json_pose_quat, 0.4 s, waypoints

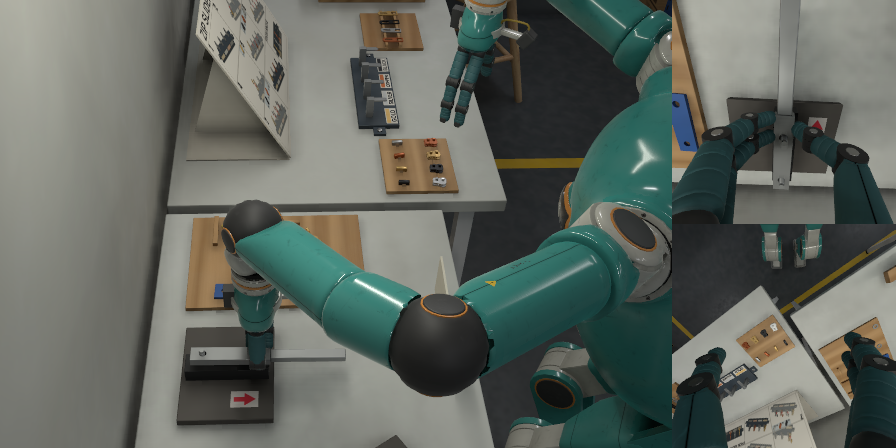R 368 -53 242, 0 0 -100, 0 100 0, 126, tips 0 -75 146, 12 74 147, -12 74 147. L 470 420 57, 0 0 -100, -51 86 0, 16, tips 0 17 145, 12 -17 146, -12 -16 146. Camera 79 996 971, 32 -65 -69, -88 -47 3
{"right": {"position": [0.368, -0.053, 0.242], "rotation": [0.000, 0.001, 1.000, 0.000], "gripper": 0.126, "thumb": [0.000, -0.075, 0.146], "index": [0.012, 0.074, 0.147], "middle": [-0.012, 0.074, 0.147]}, "left": {"position": [0.470, 0.420, 0.057], "rotation": [0.002, -0.262, 0.965, 0.000], "gripper": 0.016, "thumb": [0.000, 0.017, 0.145], "index": [0.012, -0.017, 0.146], "middle": [-0.012, -0.016, 0.146]}}

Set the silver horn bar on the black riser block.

{"right": {"position": [0.368, -0.054, 0.242], "rotation": [0.000, 0.002, 1.000, 0.000]}, "left": {"position": [0.469, 0.419, 0.054], "rotation": [0.003, -0.262, 0.965, 0.000], "gripper": 0.001, "thumb": [0.000, -0.003, 0.135], "index": [0.012, 0.001, 0.140], "middle": [-0.012, 0.002, 0.139]}}
